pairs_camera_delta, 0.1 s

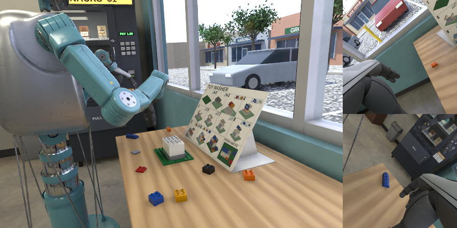R -101 30 1015, 7 97 24, -48 -18 86, 53, tips 15 0 125, 15 93 125, 7 44 75. L -249 -124 1180, 7 97 24, -83 19 -53, 96, tips 15 12 123, 21 -106 124, 4 -106 125. Base. Camera 385, -7 -97 -24

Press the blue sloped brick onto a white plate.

R: position x=+1 y=+0 z=+0 rotation rx=-0.1 ry=+0.0 rz=+0.0 grip=-1 thumb thumb_x=+0 thumb_y=+0 thumb_z=-1 index index_x=+0 index_y=+0 index_z=+0 middle middle_x=+0 middle_y=+0 middle_z=+0 | L: position x=+1 y=+0 z=+0 | base forward=+18 left=+53 turn_left=-2.3
